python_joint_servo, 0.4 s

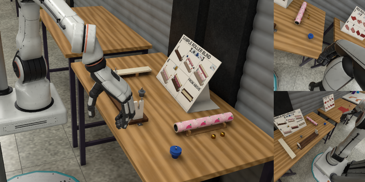R joints 78 6 99 1 77 -87, 234 -470 266, -22 11 -97, 91 -33 -24, 69, tips 22 20 177, 30 110 178, 6 111 178, -18 112 173, -39 123 155. Torso joints 504. Base. Camera -97 -1379 879, 38 79 -47, 91 -41 5
arm.servo_j([1.360, 0.110, 1.726, 0.010, 1.339, -1.511])
arm.gripper.move(0.069)
arm.move_thumb(0.022, 0.020, 0.177)
arm.move_index(0.030, 0.110, 0.178)
arm.move_middle(0.006, 0.111, 0.178)
arm.move_ring(-0.018, 0.112, 0.173)
arm.move_little(-0.039, 0.123, 0.155)
torso.move(0.504)
base.move(0.000, 0.000, 0.000)

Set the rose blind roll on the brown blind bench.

arm.servo_j([1.145, 0.185, 1.680, -0.062, 1.225, -1.028])
arm.gripper.move(0.060)
arm.move_thumb(0.022, 0.025, 0.177)
arm.move_index(0.030, 0.106, 0.178)
arm.move_middle(0.006, 0.107, 0.178)
arm.move_ring(-0.018, 0.108, 0.173)
arm.move_little(-0.039, 0.111, 0.155)
